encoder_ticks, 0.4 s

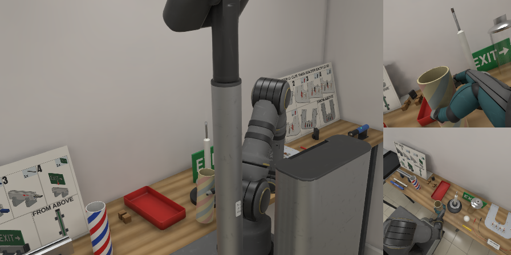R joints 70 31 6 140 85 71 -92, 342 -100 132, 38 86 -34, 91 -41 0, 50, tips 13 8 105, 17 71 105, 3 71 106. Torso joints 516. Base. Camera -574 607 831, 75 -54 -39, -60 -80 -6
2841,2396,2119,3637,3015,2861,1002,50,13,8,105,17,71,105,3,71,106,516,0,0,2048

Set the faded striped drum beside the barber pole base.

2824,2384,2124,3645,3042,2813,959,37,13,19,104,17,63,105,3,67,105,516,0,0,2048
